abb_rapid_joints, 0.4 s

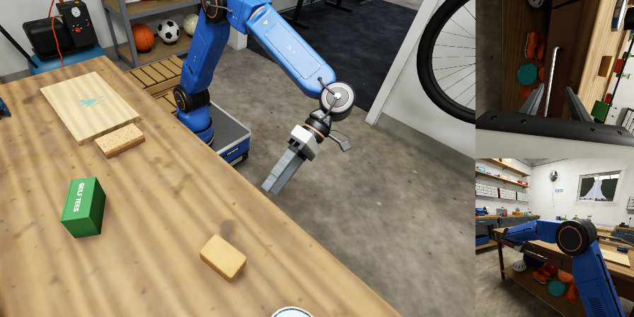R joints 4 24 85 -52 75 12, 1020 -326 122, 1 -76 -65, 1 -65 76, 56. Camera 1265 -701 691, -49 48 -73, 67 74 4
MoveAbsJ [3.6,23.5,84.5,-52.0,75.2,11.6], vmax, fine, tool0;
g_MoveTo 56.0;

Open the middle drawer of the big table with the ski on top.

MoveAbsJ [4.6,23.4,87.2,-52.7,73.0,13.3], vmax, fine, tool0;
g_MoveTo 38.9;
